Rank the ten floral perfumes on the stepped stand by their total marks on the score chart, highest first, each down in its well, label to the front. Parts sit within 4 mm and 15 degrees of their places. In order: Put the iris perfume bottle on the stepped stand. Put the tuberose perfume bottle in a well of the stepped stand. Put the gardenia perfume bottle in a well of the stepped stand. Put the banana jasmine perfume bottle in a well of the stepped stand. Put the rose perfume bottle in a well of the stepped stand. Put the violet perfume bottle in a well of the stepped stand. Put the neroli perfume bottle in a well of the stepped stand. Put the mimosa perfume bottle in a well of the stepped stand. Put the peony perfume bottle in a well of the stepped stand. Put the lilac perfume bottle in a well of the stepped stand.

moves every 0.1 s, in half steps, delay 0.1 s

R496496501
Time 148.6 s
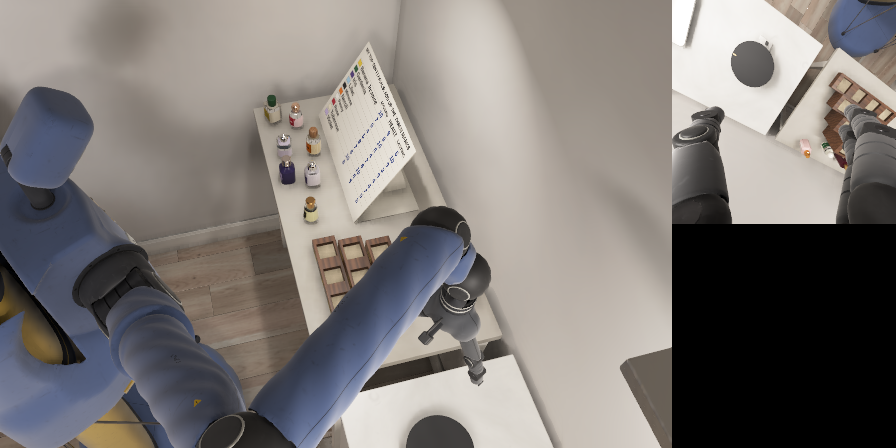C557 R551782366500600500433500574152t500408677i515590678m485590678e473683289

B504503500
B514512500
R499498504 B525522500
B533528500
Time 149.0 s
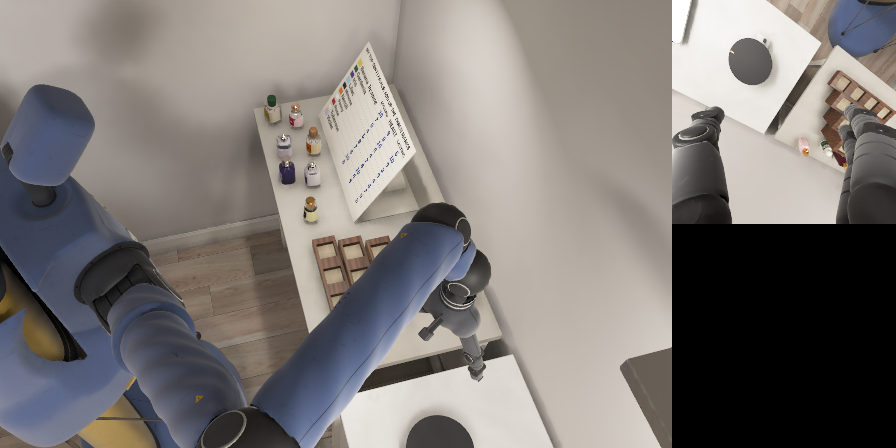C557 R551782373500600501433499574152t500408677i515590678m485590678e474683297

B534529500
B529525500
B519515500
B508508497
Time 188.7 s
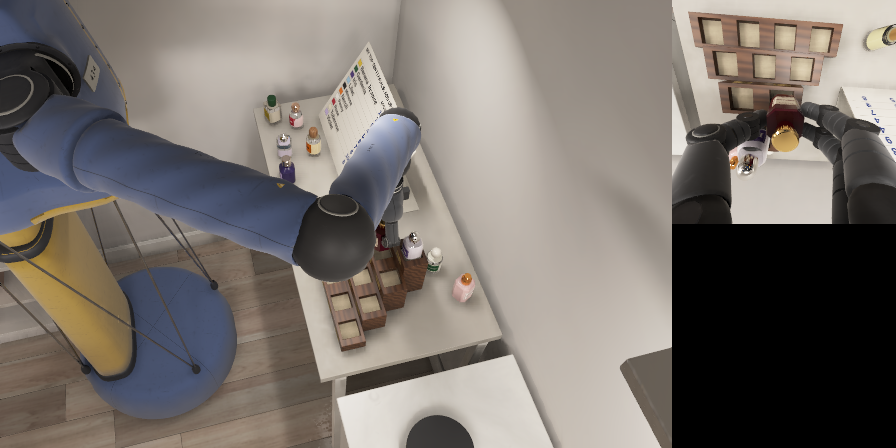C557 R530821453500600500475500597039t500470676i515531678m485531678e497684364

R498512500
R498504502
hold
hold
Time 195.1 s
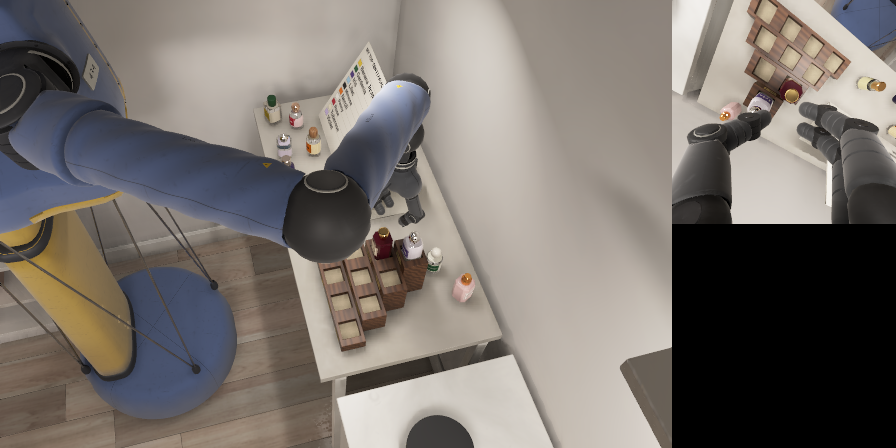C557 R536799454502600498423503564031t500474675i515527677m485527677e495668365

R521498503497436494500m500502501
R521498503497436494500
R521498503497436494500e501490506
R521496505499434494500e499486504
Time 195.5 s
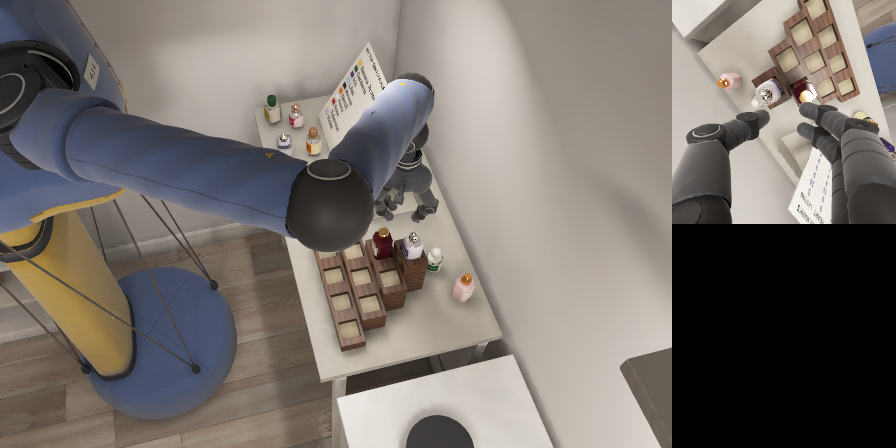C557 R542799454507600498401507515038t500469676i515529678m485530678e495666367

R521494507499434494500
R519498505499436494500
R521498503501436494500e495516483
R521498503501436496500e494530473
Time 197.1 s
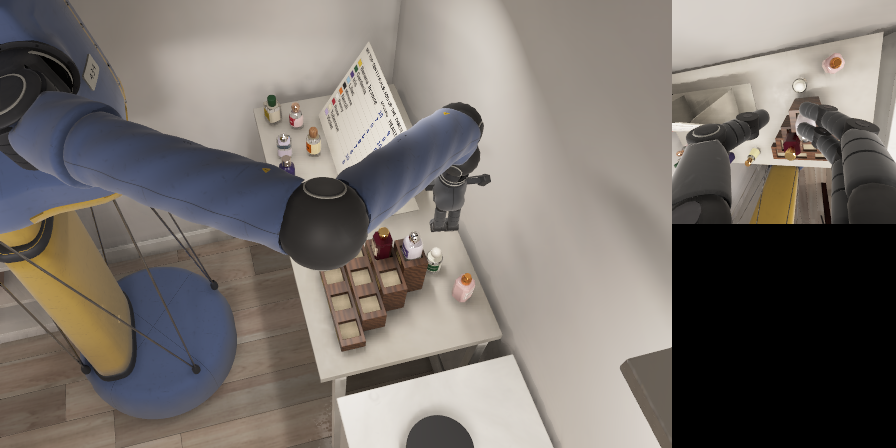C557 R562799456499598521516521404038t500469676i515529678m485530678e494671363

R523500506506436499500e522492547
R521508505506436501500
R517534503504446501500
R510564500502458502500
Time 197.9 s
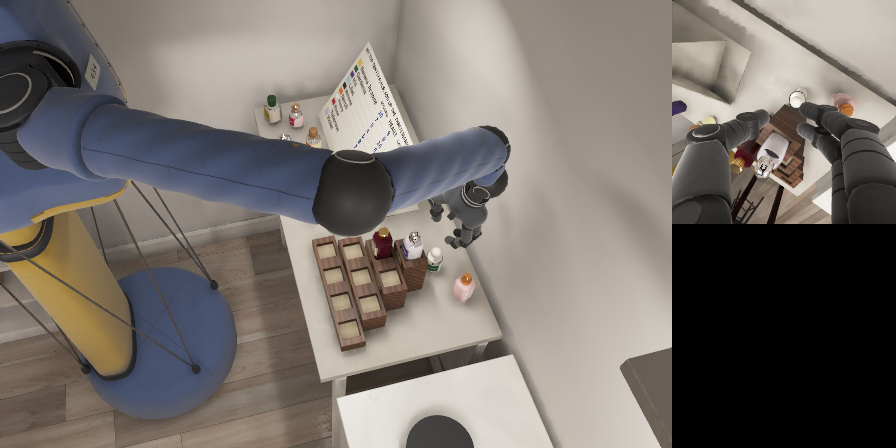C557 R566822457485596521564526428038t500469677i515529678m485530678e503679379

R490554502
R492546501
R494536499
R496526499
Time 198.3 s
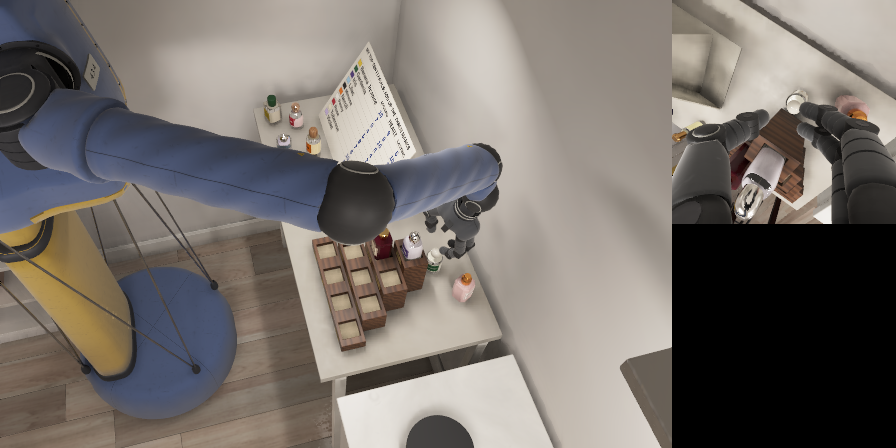C557 R566831457485597521564526428038t500469676i515529678m485530678e504686381

R496518499
R498510500
R498502500
hold
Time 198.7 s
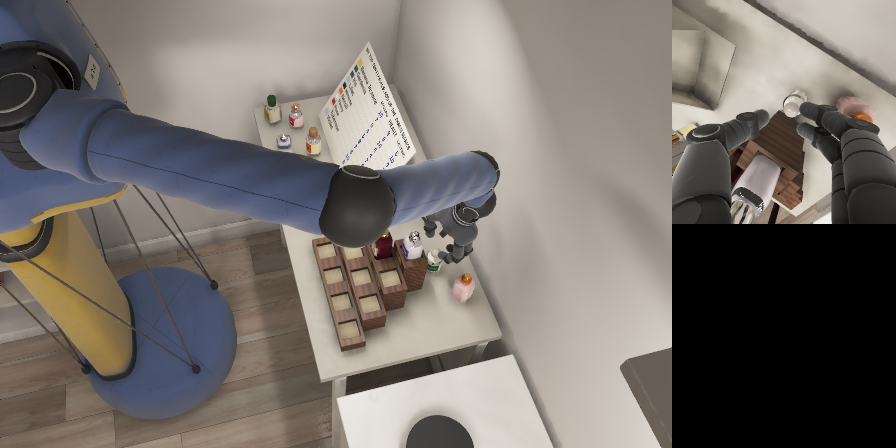C557 R566834456485597521564526428038t500469676i515529678m485530678e504688381

hold
hold
R498498500
R496504501
R496512503
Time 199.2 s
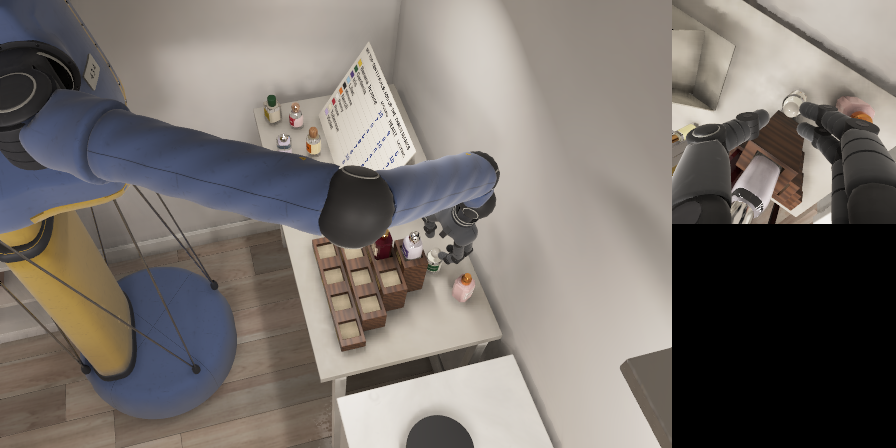C557 R565835456486597521564526428038t500469676i515529678m485530678e504688381

R496518503
R496522503
R496526503
R497524505
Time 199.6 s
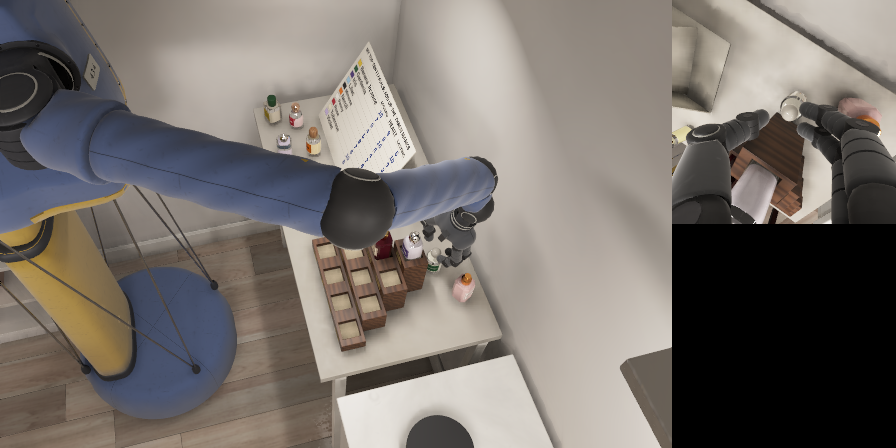C557 R565840456485597521564526428038t500469676i515529678m485530678e505692382

R496520503
R496514503
R496510501
R498506502
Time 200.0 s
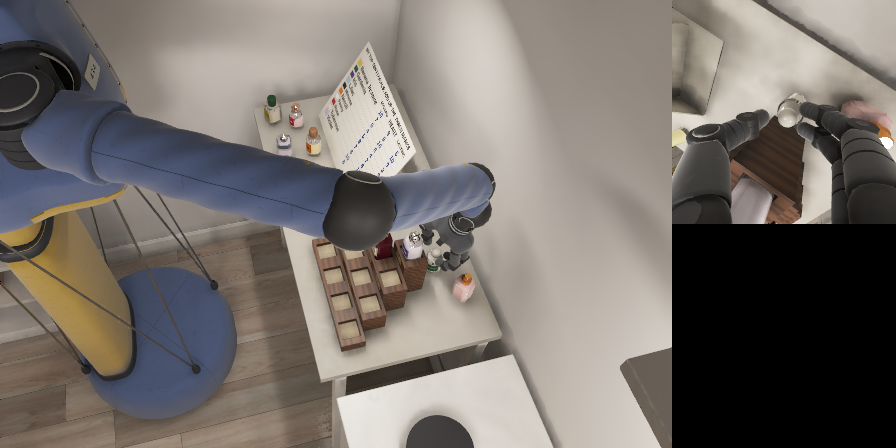C557 R565844456485597521564526428038t500469677i515529678m485530678e505695383

R498502502
hold
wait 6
Rt500507500i500493500m500492500
Rt500502500i500501500m500499500
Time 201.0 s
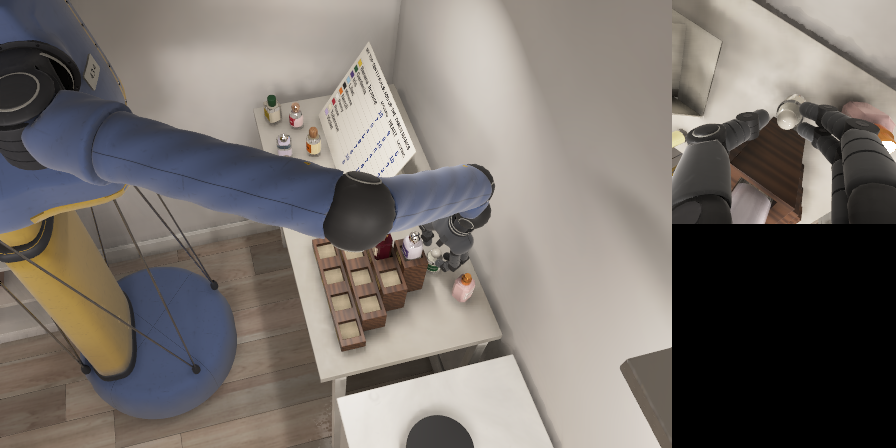C557 R565845457486597521564526428038t500469677i515529678m485529678e505695384

Rt500504499i500497500m500496499
Rt500505500i500496500m500500499
Rt500504500i500492500
Rt500504500i500496500m500501500
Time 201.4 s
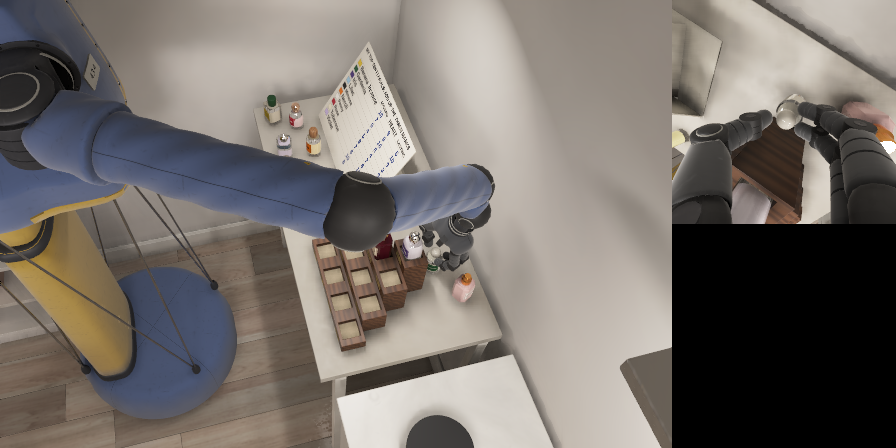C557 R565845457486597521564526428027t500475676i515525678m485525677e505695384

Rt500504500i500496500
Rt500502500i500499500m500499500
Rt500505498i500496499m500496499
Rt500502500i500498500m500496500
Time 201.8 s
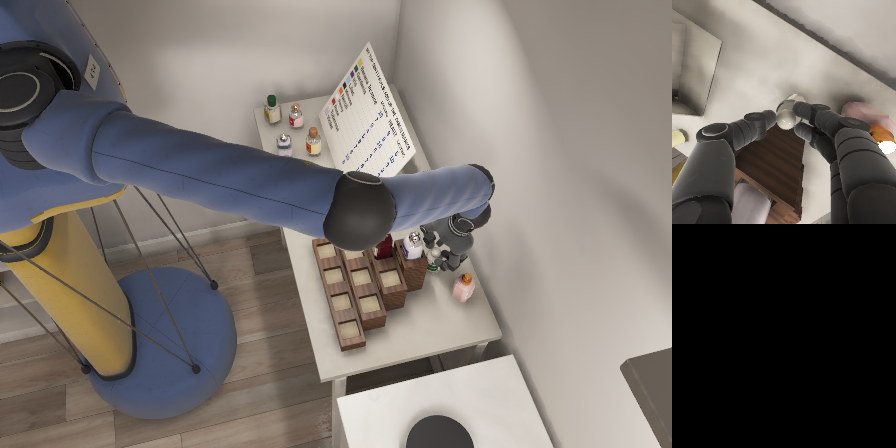C557 R565845457486597521564526428021t500479676i515520678m485525677e505695384

Rm500497501
Rt500498501i500501501m500497501
Rm500496500
Rt500501500i500499500m500499500
Rt500506498i500496499m500497499
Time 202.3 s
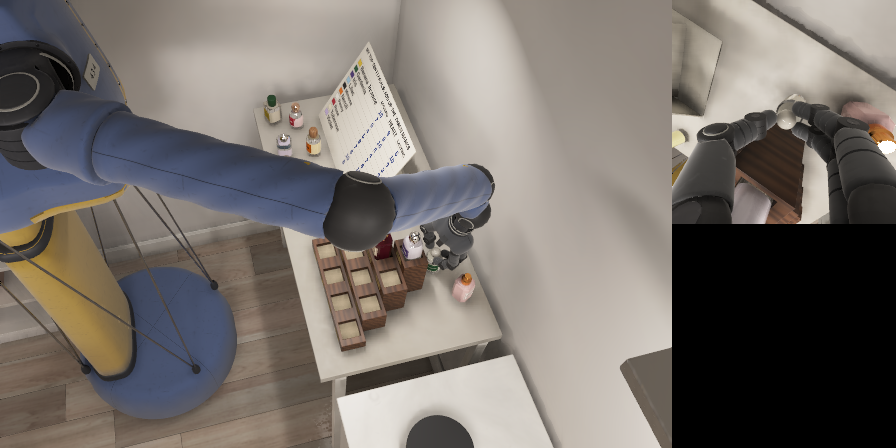C557 R565845457486597521564526428018t500480676i515519678m485521678e505695384

Rt500507498i500495498
Rt500505499i500497499
Rt500505499i500496499m500497499
Rt500506498m500496499
Ri500495498
Rt500506498m500495499
hold
Ri500496499
Rt500507498i500495499
Rm500495498
R498494500
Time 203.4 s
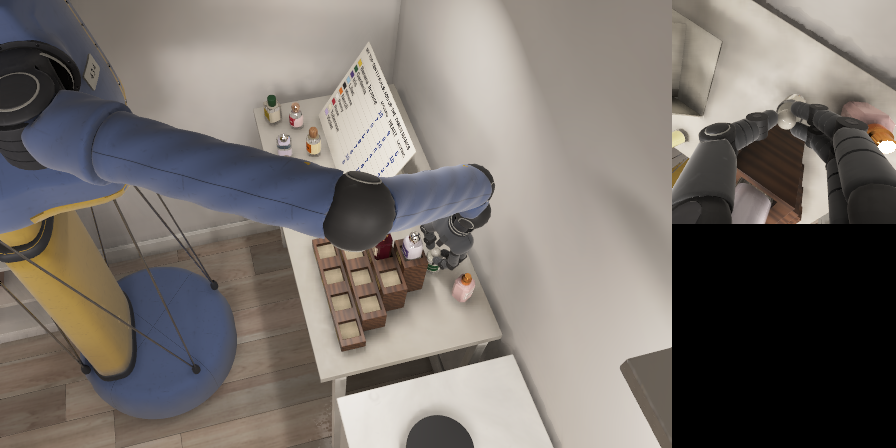C557 R565845457486597521564526428015t500481676i515518678m485520678e505695384

R498490502i500494498
R498480502
R500466500
R500450498500502500500
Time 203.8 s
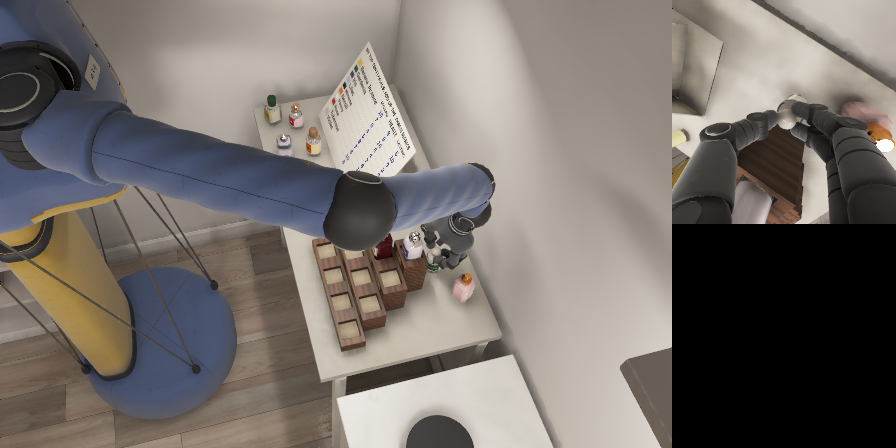C557 R565843457486597521564526428015t500482677i515518678m485520678e505693383

R498438500t500507497
R498426500500502500500t500508496i500493497m500494498
R502416498500504500500t500510496i500492497m500493498
R503412491500506502500
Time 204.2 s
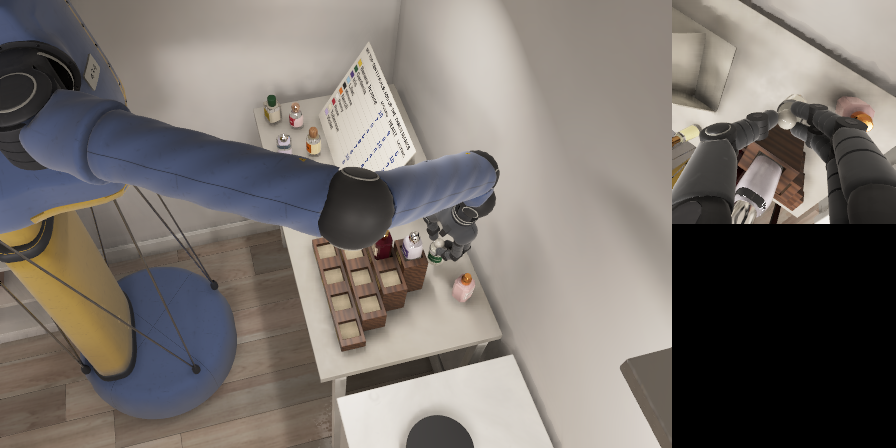C557 R566829456486597522563525426015t500482676i515518678m485520678e503684378

R499414484500510502500
R498420474500518502500
R498432460500526500500e476474453
R498446450500530500500
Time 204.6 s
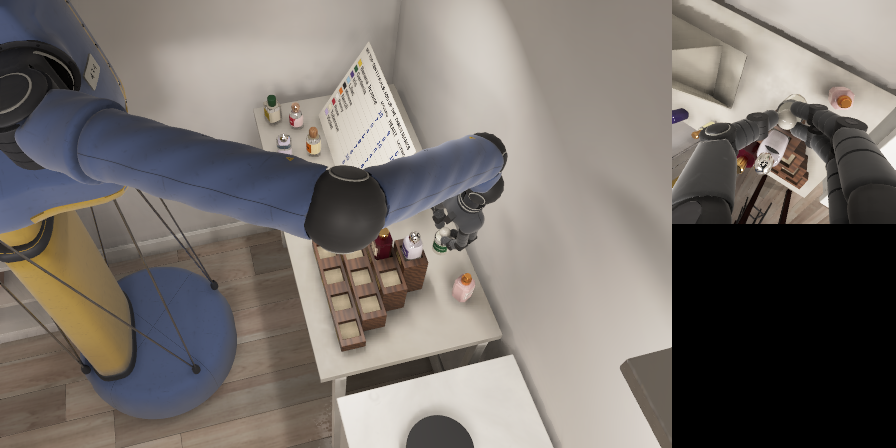C557 R566812452489596524555526420014t500482676i515518678m485520678e497676368

R498460448500534502500
R494472450498534502500
R487480456498534500500
R474486464500534500500
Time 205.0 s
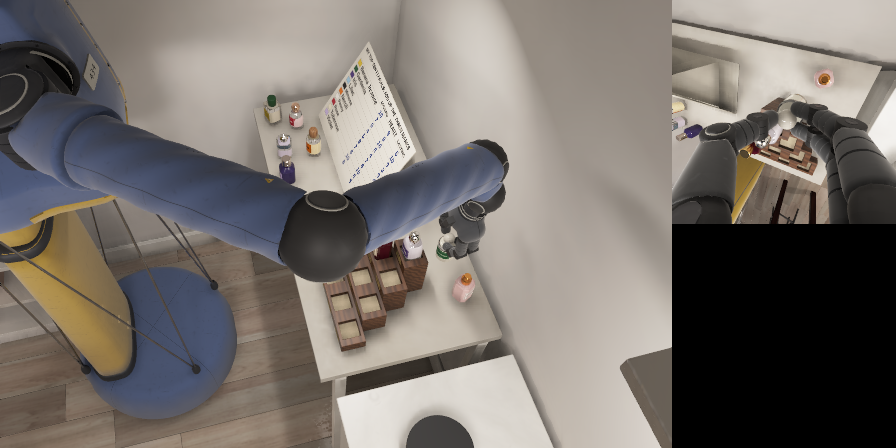C557 R566805439495597525530526408014t500482676i515518678m485520678e490675355

R459494470500534500500
R449498474500534500500
R444500477500532500500
R440504479500532500500
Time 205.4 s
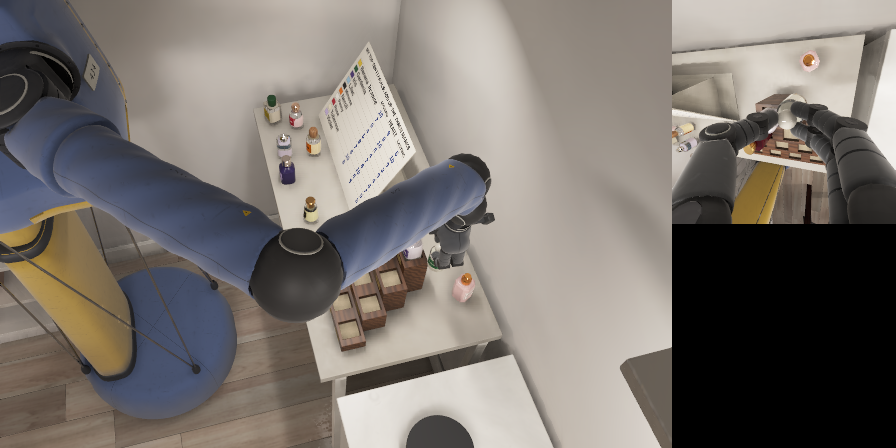C557 R556805433502597526506526404014t500482676i515518678m485520678e481678341

R438504482500534502500e462514451
R439504484500534502500e462514453
R443504485500530500500e462516455
R447506488500528500500e468514463
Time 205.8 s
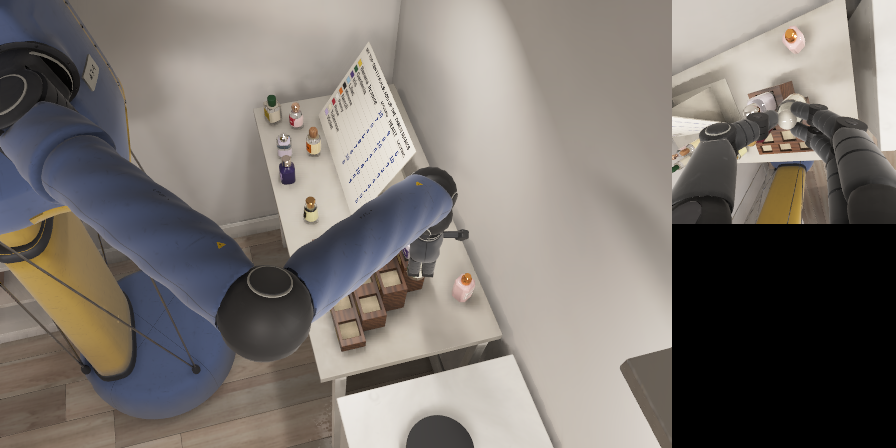C557 R546806430507597525485526405014t500482676i515518678m485520678e473680331

R449508498500526500500
R458510513500520500500
R470516529500510502500
R483522533
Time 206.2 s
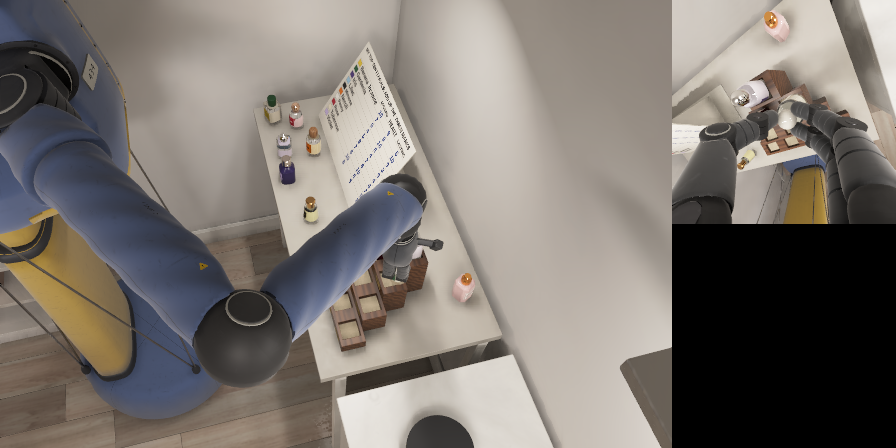C557 R536809430512596524470526408014t500482676i515518678m485520678e470683329

R490526526
R494524513
R497518505
R496514501
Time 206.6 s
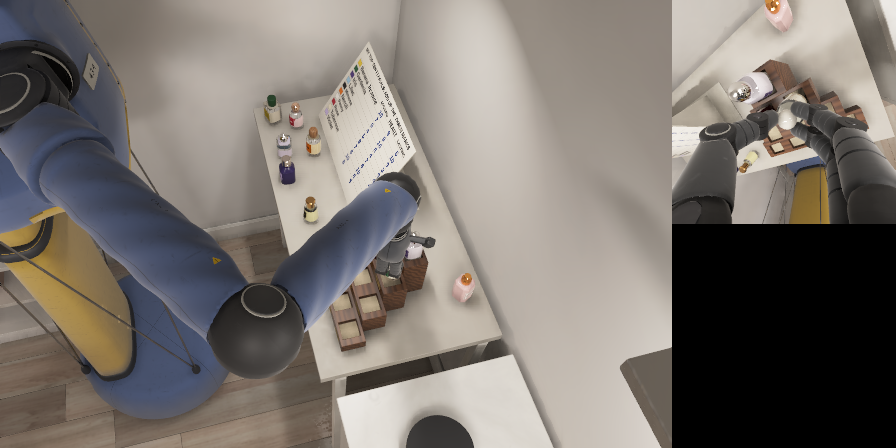C557 R535815435511597524469526408014t500482676i515518678m485520678e473685331

R496508501
R496504503500500498500
hold
R498496502
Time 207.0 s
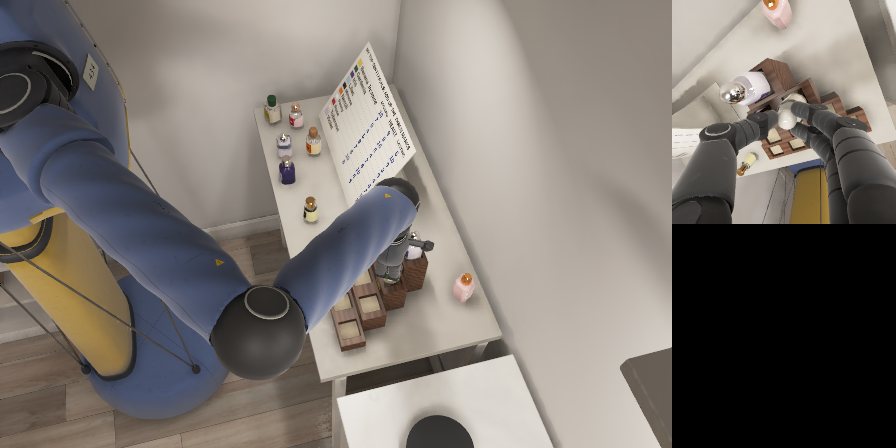C557 R535818435511597524469526408014t500482676i515518678m485520678e473686331

hold
hold
hold
R496496503500494500500
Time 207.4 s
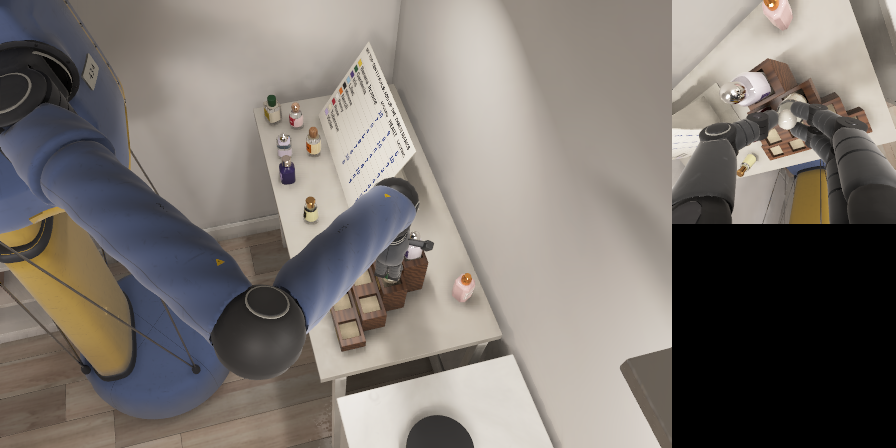C557 R535818435511596524470526408014t500482676i515518678m485520678e473686331

R498498502500482500500e505498507
R498502500500476500500
R498502502500480500500
R496502503500486500500
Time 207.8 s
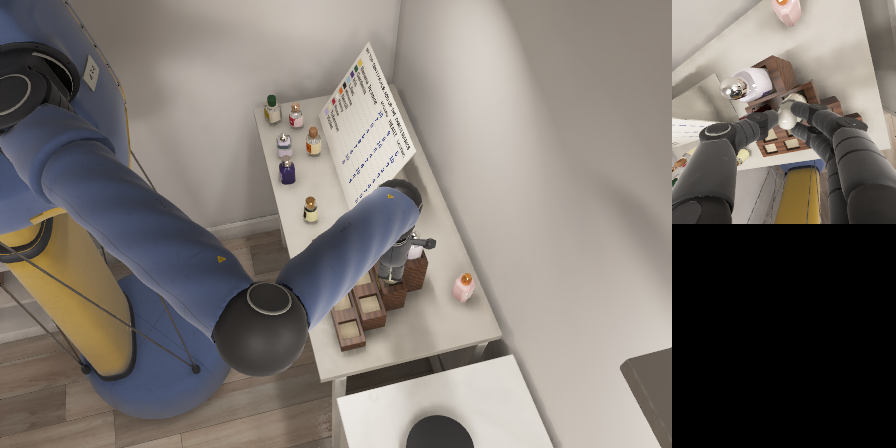C557 R535818435508596525482526405014t500482676i515518678m485520678e474686332

R496504503
R496504501
R498504500
R498502500
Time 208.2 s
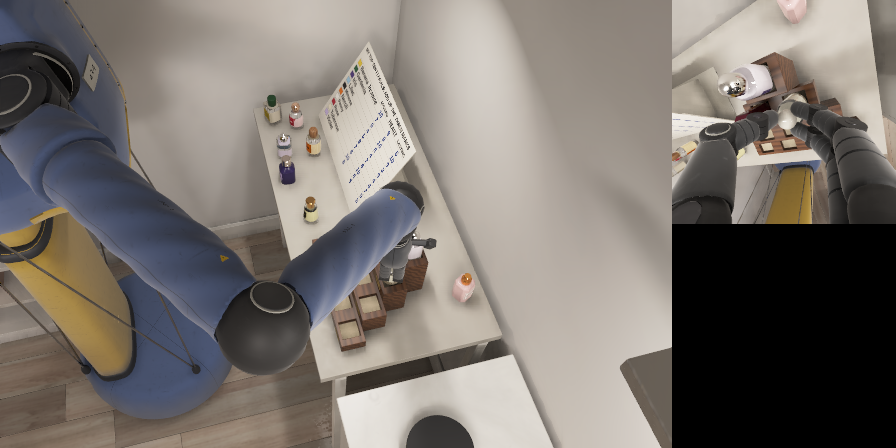C557 R535820435507596525485526405014t500482676i515518678m485520678e475686333

R496504501
R496504503
R498504502
R498502500
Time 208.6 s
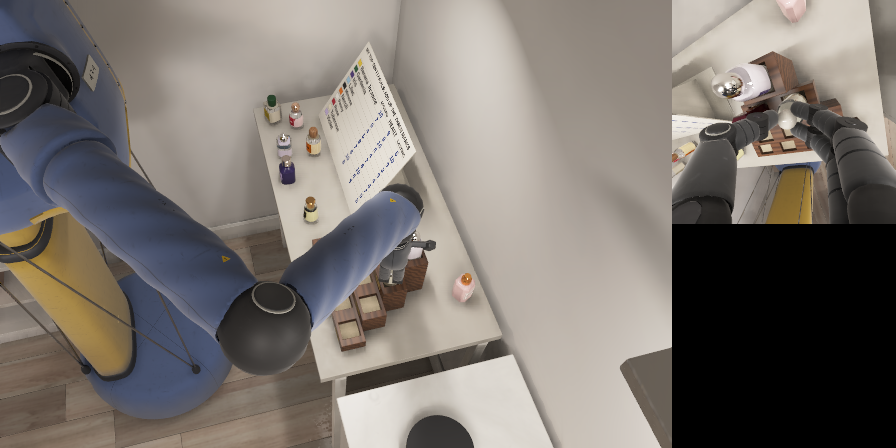C557 R535822435507596525485526405014t500482676i515518678m485520678e475687333

R496500501
R496500501
R496500503
R496502503e500516500
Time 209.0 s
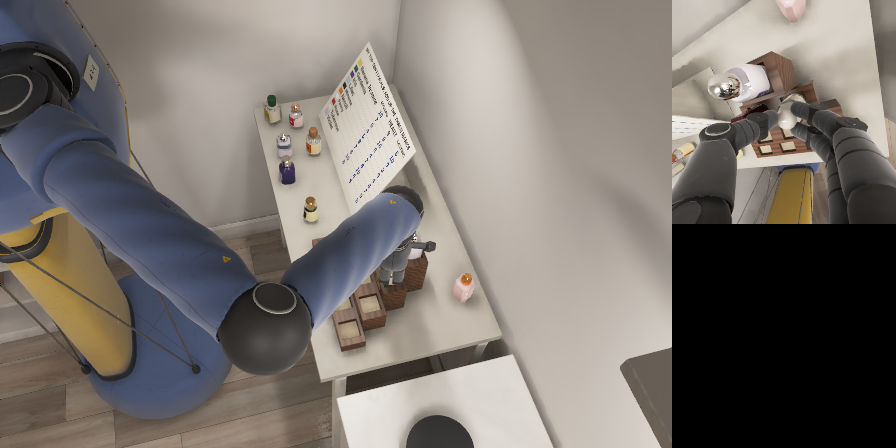C557 R535823435507596525485526405014t500482676i515518678m485520678e475687333

R496504501e497522496
R498496500e500500500
Re503490504
hold
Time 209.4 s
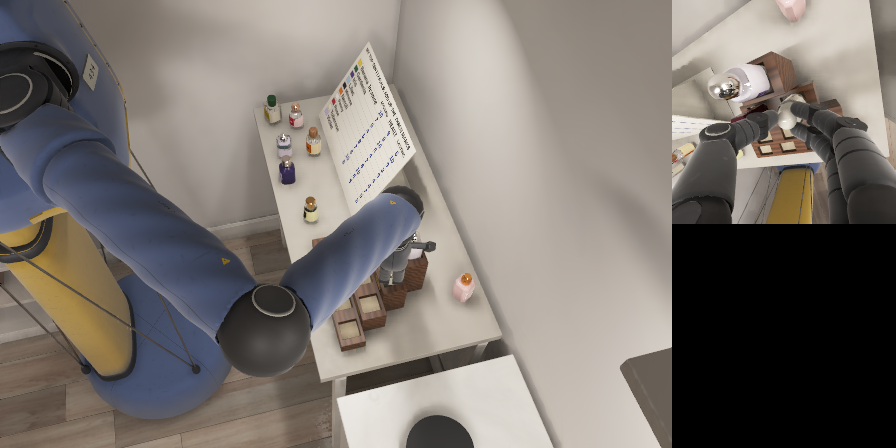C557 R535823435507596525485526405014t500482676i515518678m485520677e475688333

R496496503
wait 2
Rt500505499i500496499m500496499
Rt500501500i500499500m500499500
Rt500499500i500502500m500502500
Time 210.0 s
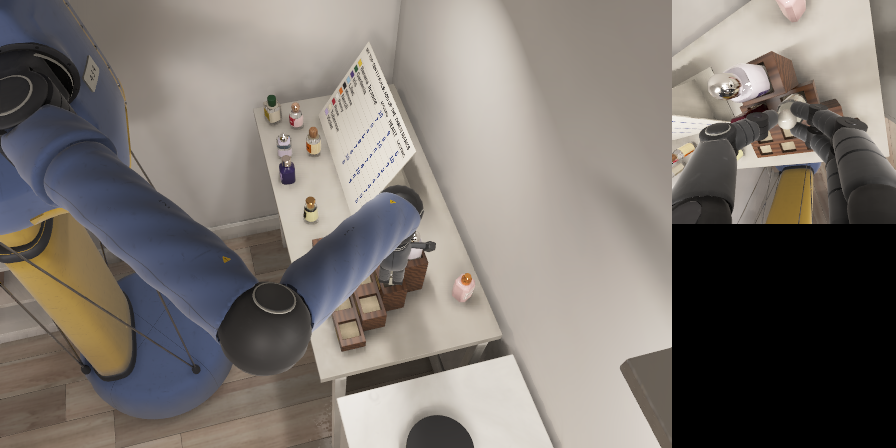C557 R535822435507596525485526405016t500481677i515519678m485520678e475687333

Rt500497500i500503500m500503500
Rt500496500i500504500m500504500
Rt500492500i500507500m500507500
Rm500508500
Rt500495500m500508500
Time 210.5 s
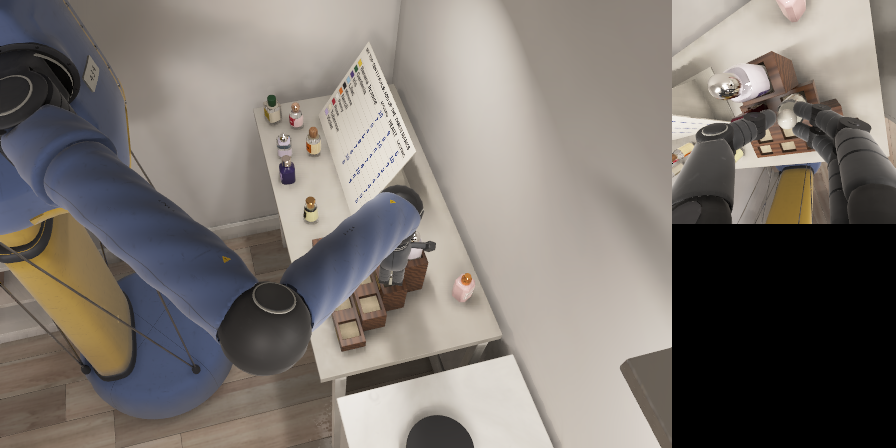C557 R535822435507596525485526405029t500474677i515525678m485527678e475687333

Rm500502500
Rm500498500
R496496501
R496492501
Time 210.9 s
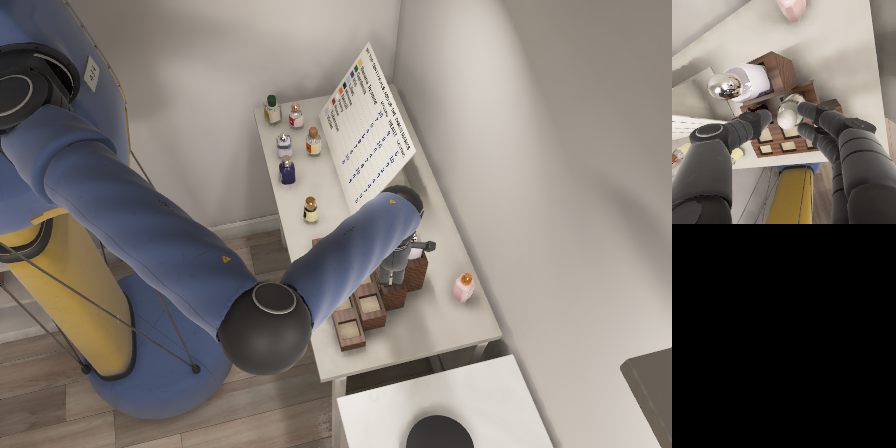C557 R535822435507596525485526405033t500472677i515527678m485529678e475687333

R496484501
R498476500
R498468502
R498460502
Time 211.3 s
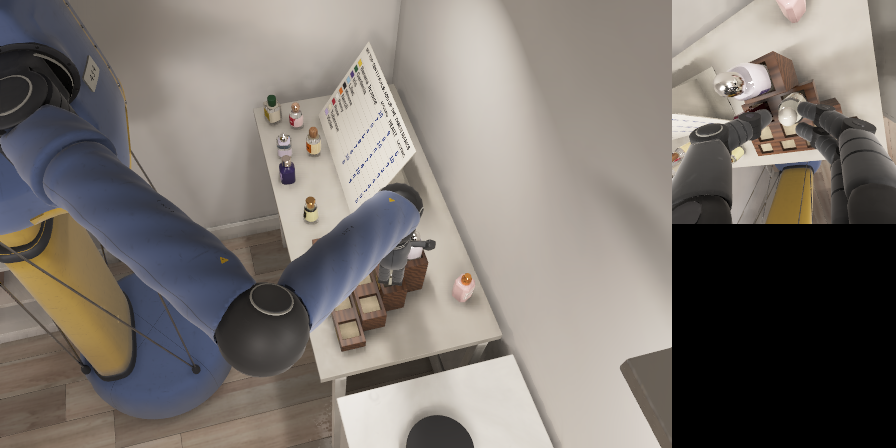C557 R535818435507596525485526405033t500472677i515527678m485527678e474686332

R498460502
R496464503
R496472503
R498480502
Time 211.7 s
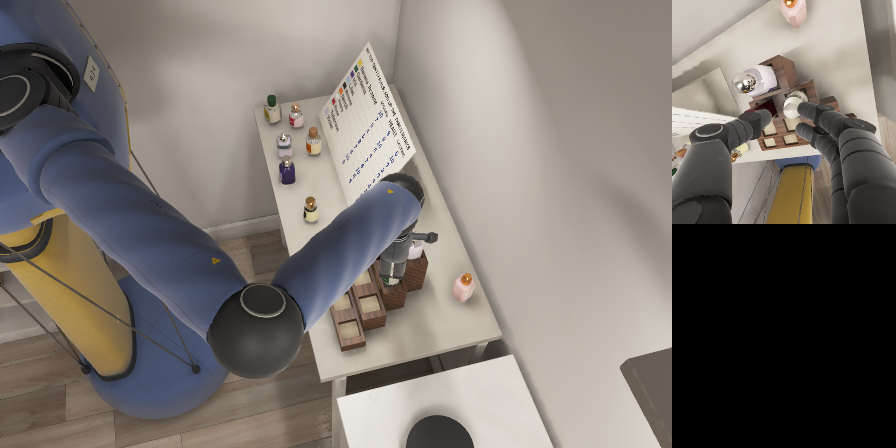C557 R535811435507596525485526405033t500472677i515527678m485527678e472684331

R498488500
hold
hold
hold
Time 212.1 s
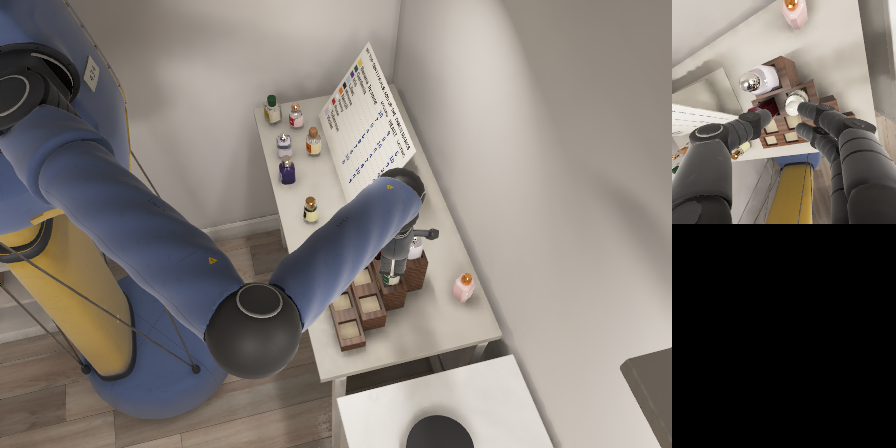C557 R535810435507596525485526405033t500472677i515527678m485527678e472683330

R494492501t500491500i500509500m500508500
R488486500t500488500i500512500m500512500
R480476499500502498500t500489500i500511500e488490490
R470468503498504500500
R460464515498510500500
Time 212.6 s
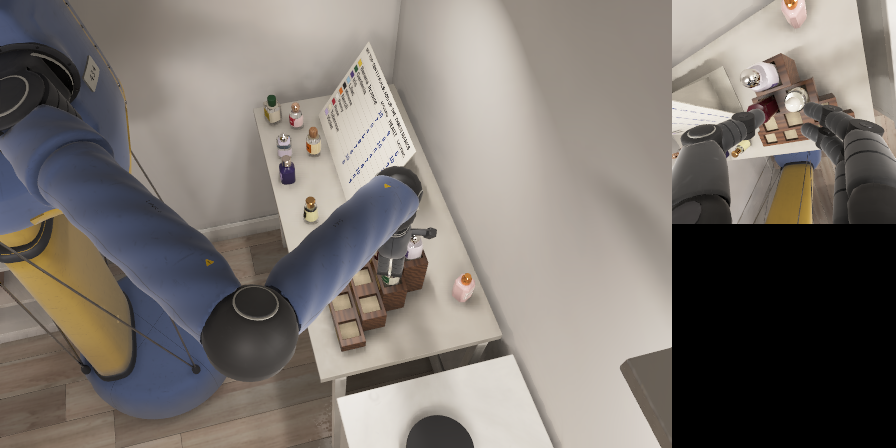C557 R532807434508596525484526405055t500461677i515538678m485538678e470681329

R454470530496518501500
R453484546496526501500
R457500560494530503500
R458508568495534505500e549496555
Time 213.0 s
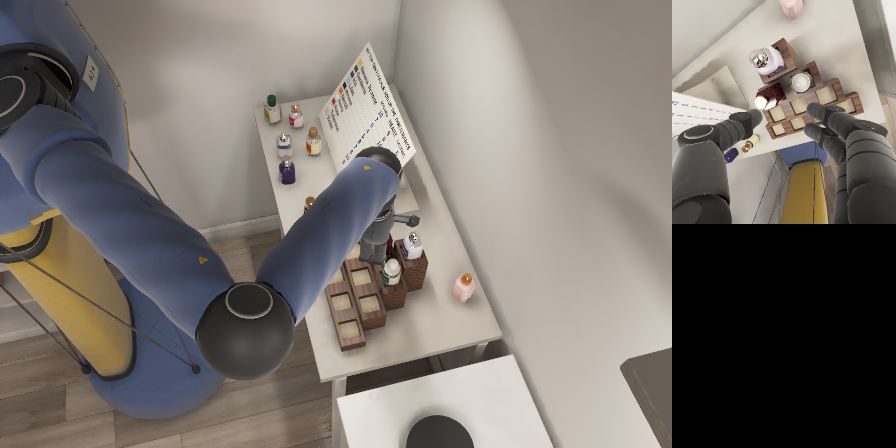C557 R523803441511597521469524408057t500460677i515539678m485539678e474680333

R457508572494538503500e555492566
R455508570494538503500e556496572
R454508568495538505500e555500574
R452506569497538505500e551500577
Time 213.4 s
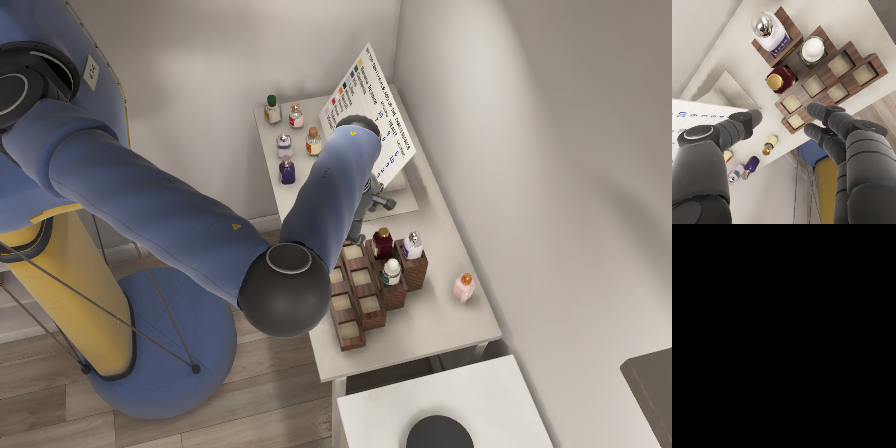C557 R515805456513598514445519419057t500460677i515539678m485539678e486678348

R452508569495536505500e552502583
R452504569495536505500e551502589
R455504570495538505500e550500593
R457506570497538505500e543502592
